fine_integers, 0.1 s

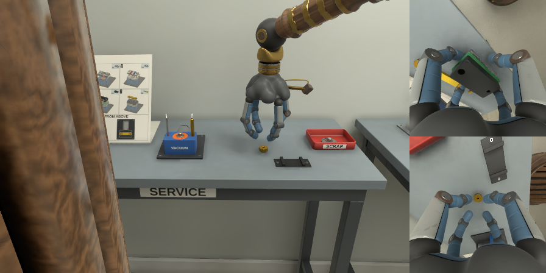R 615 -470 69, 0 0 -100, -29 96 0, 43, tips 0 -31 179, 31 0 179, 0 32 179, -31 0 179. L 598 144 19, 0 0 -100, -99 12 0, 75, tips 0 46 179, 56 0 179, 0 -48 178, -56 0 179. Base. Camera -231 -221 465, 90 -7 -43, -9 -100 -2
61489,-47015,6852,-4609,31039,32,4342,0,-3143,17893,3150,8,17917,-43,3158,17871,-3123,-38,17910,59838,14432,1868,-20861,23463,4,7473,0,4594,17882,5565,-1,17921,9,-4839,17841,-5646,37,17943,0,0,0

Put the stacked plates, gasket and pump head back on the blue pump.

61531,-47004,6838,-4610,31046,32,4314,0,-3152,17893,3200,6,17933,-42,3195,17909,-3136,-37,17907,59839,14415,1517,-20877,23489,-19,5420,0,3436,17882,5773,1,17890,9,-3731,17941,-5795,41,17891,1,0,-3
